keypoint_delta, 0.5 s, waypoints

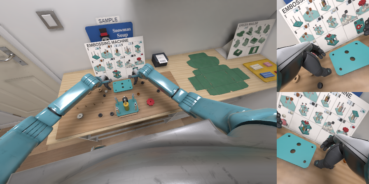R -33 557 461, -25 97 -4, -13 1 99, 50, tips 15 14 124, 24 79 126, 7 79 126. L -219 558 412, 25 97 8, 36 -2 -93, 50, tips 15 -14 124, 24 -79 126, 7 -79 126. Base. Camera 624, 0 85 53, 100 0 0

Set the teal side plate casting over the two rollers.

R496516501501501495499501504t500501500i500500500m500499500 L502516503499501500499501500t500500500i500500500m500500500 B500500500
